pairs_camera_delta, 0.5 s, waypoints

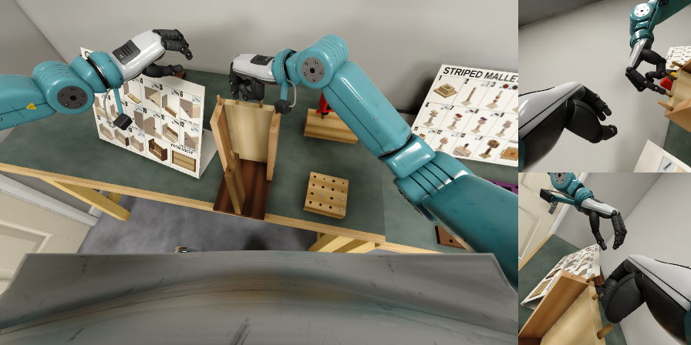R -49 -182 535, -35 31 88, -75 -66 -6, 0, tips 21 45 80, 17 51 124, 6 44 74. L -171 -246 497, 42 -26 87, -62 62 48, 21, tips 15 -29 124, 21 -65 126, 4 -65 126. Base. Head 0 62. Camera 1478, 0 -47 -88

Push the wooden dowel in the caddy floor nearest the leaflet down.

R: position x=+2 y=+10 z=+19 rotation rx=-0.9 ry=+1.2 rz=-0.5 thumb thumb_x=+0 thumb_y=+0 thumb_z=+0 index index_x=+0 index_y=-1 index_z=+1 middle middle_x=+0 middle_y=+0 middle_z=+0 | L: position x=+0 y=-1 z=+2 rotation rx=-0.1 ry=+0.0 rz=+0.0 grip=+1 thumb thumb_x=+0 thumb_y=+0 thumb_z=+0 index index_x=+0 index_y=+0 index_z=+0 middle middle_x=+0 middle_y=+0 middle_z=-1 | base forward=+0 left=+0 turn_left=+0.0
